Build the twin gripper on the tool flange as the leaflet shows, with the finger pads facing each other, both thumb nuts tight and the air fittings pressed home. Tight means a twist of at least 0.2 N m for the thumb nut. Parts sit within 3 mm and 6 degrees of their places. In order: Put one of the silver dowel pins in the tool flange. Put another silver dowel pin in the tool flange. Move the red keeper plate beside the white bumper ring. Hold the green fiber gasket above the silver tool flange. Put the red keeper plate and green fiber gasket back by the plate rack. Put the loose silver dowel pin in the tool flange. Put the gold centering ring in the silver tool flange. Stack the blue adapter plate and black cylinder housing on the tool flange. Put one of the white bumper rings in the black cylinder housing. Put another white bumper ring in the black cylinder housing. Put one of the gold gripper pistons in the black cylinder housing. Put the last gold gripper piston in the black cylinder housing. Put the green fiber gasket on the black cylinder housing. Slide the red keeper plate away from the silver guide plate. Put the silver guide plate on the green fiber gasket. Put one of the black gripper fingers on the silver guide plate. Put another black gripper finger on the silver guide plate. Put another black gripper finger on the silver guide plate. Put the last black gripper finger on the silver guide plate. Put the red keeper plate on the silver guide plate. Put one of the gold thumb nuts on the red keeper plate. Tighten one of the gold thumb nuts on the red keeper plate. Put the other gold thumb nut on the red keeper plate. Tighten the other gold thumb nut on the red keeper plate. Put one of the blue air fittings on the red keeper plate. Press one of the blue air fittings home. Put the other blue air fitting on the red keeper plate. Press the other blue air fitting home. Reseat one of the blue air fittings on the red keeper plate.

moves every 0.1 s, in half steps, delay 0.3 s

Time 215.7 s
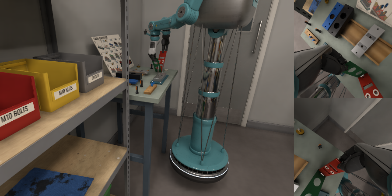C522 R537549628484590459539544581000t516540624i523552625m506551625e603471637 L518556588527578557530437572000t515458623i523450625m506449624e555484522

R503504505 L499502498
Rt500531484m499486492
hold
hold
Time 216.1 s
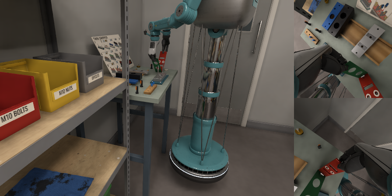C522 R537550629484590459539544581000t516540624i523552625m506551625e603471637 L518556588527578557530437572000t515458623i523450625m506449624e553484521

hold
R501500502 L499500498
hold
R502500504 L499502498
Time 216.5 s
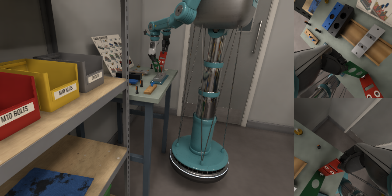C522 R537550630484590459539544581000t515540624i523552625m507551625e603471637 L517556588527578557530437572000t515458623i523450625m506449624e552484521

L499502498
R501500502 L498500496
R501500502
R504500503 L498500496
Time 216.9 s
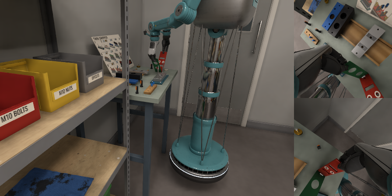C522 R538550630484590459539544581000t515540624i523551624m507551625e604471638 L517556587527578557530437572000t515458623i523450625m506449624e552484521

hold
R502498504 L498500496
hold
R501500502
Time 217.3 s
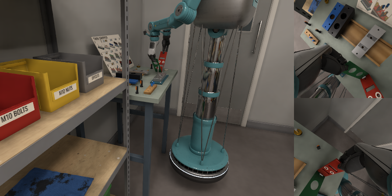C522 R538550630484590459539544581000t515540624i523551624m507552625e604472638 L517556587527578557530437572000t515458623i523451625m506449624e552484520

R501500502 L499500498
L498500496
R501500502
hold
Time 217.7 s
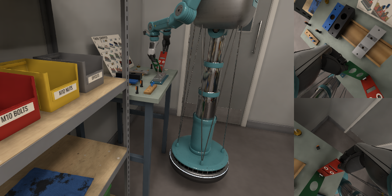C522 R538550631484590459539544581000t515540624i523551624m507552625e604472638 L517556586527578557530437572000t515458623i523450625m506449624e552484520

hold
hold
Rt502531484i496485492m498485490 L500502500
R500500500 L500504500
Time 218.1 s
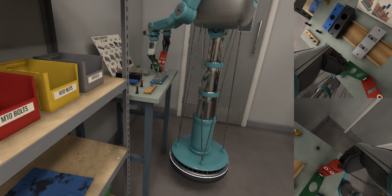C522 R538551631484590459539544581000t515540624i523551624m507552625e605472639 L516556586527578557530437572000t515458623i523450625m506449624e552484520

R500502500 L500506500
Ri493488493m498483489
L500504500
R502500499
